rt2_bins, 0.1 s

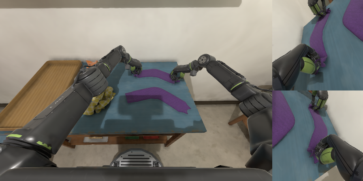R 606 -281 774, 0 0 -100, 65 76 0, 0, tips 16 49 118, 21 61 124, 4 60 123, -12 62 122, -28 64 109. L 671 1 775, 9 4 -99, -34 94 0, 0, tips 16 -46 119, 20 -60 124, 4 -59 123, -12 -61 122, -28 -63 110. Base. Head 0 51. Camera 99 -2 1291, 62 0 -78, 0 -100 0

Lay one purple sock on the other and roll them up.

0 129 129 128 128 128 128 255 128 129 127 128 126 127 128 127 128 128 128 128 129 127 128 128 127 128 128 128 128 255 128 127 128 128 129 128 128 129 128 128 129 128 128 129 128 128 128 128 128 128
